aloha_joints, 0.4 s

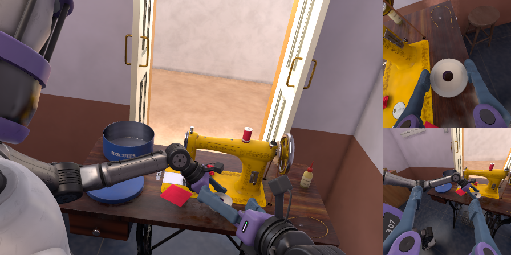R joints 29 23 -3 131 -94 81 8, 409 -104 347, 26 93 -25, 85 -35 -40, 100. L joints 40 15 -32 74 48 -58 158, 672 105 63, 53 -51 -67, -69 -72 0, 73. Torso joints 205. Camera 13 -374 753, 62 62 -49, 75 -66 12
[0.704, 0.269, -0.554, 1.291, 0.841, -1.010, 2.761, 0.73, 0.505, 0.396, -0.055, 2.284, -1.649, 1.421, 0.141, 1.00, 0.205]

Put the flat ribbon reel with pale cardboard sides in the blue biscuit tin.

[0.717, 0.288, -0.567, 1.314, 0.855, -1.024, 2.784, 0.64, 0.503, 0.396, -0.055, 2.285, -1.650, 1.421, 0.140, 1.00, 0.205]
